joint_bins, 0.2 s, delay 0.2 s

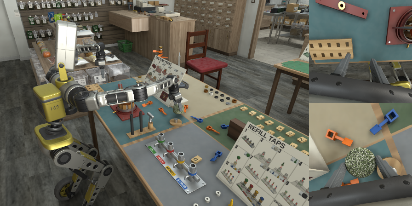R joints 100 38 -107 52 -86 74 -145, 630 -368 72, 24 -10 -96, -37 -93 0, 75. L joints 116 47 -90 111 -66 101 -139, 375 174 202, 0 0 -100, -43 -90 0, 50. Torso joints 298. Base. Camera -343 -1265 817, 57 67 -48, 76 -65 0

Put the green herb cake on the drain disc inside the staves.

141 130 130 151 128 139 148 162 128 128 128 128 128 128 128 116 128 128 128 128
